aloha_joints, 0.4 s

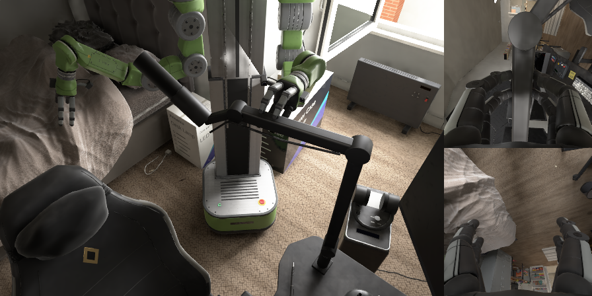R joints 71 -1 72 60 128 138 36, 258 -688 1111, 14 -37 -92, 93 36 0, 126, tips 18 -74 147, 18 74 147, -18 74 147, -18 -74 147. L joints -5 6 50 92 55 -74 6, 656 19 1364, 82 -58 0, -3 -4 -100, 27, tips 19 29 147, 18 -15 144, -18 -15 144, -18 29 147. Torso joints 771. Camera 1249 -104 1879, -70 1 -72, 5 100 -4
[-0.091, 0.100, 0.875, 1.608, 0.961, -1.284, 0.098, 0.22, 0.019, 0.029, 0.147, 0.018, -0.015, 0.144, -0.018, -0.015, 0.144, -0.018, 0.029, 0.147, 1.237, -0.014, 1.252, 1.053, 2.237, 2.416, 0.620, 1.00, 0.018, -0.074, 0.147, 0.018, 0.074, 0.147, -0.018, 0.074, 0.147, -0.018, -0.074, 0.147, 0.771]

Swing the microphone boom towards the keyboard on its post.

[-0.147, 0.116, 0.868, 1.589, 0.814, -1.234, 0.139, 0.10, 0.018, -0.001, 0.136, 0.018, 0.011, 0.131, -0.018, 0.011, 0.130, -0.018, -0.013, 0.128, 1.239, -0.014, 1.252, 1.053, 2.240, 2.416, 0.619, 1.00, 0.018, -0.074, 0.147, 0.018, 0.074, 0.147, -0.018, 0.074, 0.147, -0.018, -0.074, 0.147, 0.772]
